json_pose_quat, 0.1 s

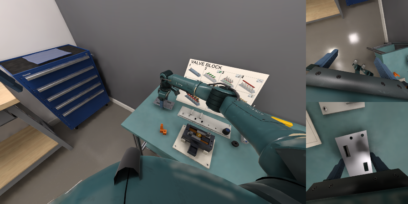R 600 -180 879, 0 0 -100, -79 61 0, 75. L 404 400 1209, 24 8 -97, 34 -94 0, 110. Base. Head -10 45. Camera 110 -14 1395, 70 -12 -71, -17 -98 0
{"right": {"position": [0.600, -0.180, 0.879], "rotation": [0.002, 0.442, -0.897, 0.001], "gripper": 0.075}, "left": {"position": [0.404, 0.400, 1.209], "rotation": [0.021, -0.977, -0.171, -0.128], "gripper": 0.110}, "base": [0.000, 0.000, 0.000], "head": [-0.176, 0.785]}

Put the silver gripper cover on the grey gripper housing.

{"right": {"position": [0.589, -0.176, 0.911], "rotation": [0.000, 0.442, -0.897, 0.000], "gripper": 0.066}, "left": {"position": [0.403, 0.400, 1.210]}}
